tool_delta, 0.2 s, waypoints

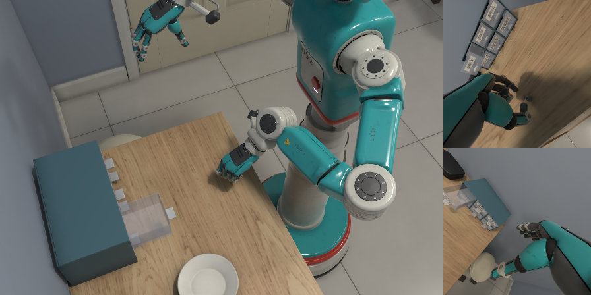R -96 545 577, 0 100 0, -92 0 -40, 63, tips 10 -8 81, 14 69 82, 3 70 83, -8 70 80, -19 69 68. L 26 822 506, 0 100 0, 92 0 39, 12, tips 11 -15 72, 11 -46 72, 4 -29 49, -7 -26 44, -14 -26 40. Camera 842, 0 82 57, 100 0 0

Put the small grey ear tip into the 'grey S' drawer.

R500500500 L500500502500500500501t500501500i500500500m500500499r500500499l500500500
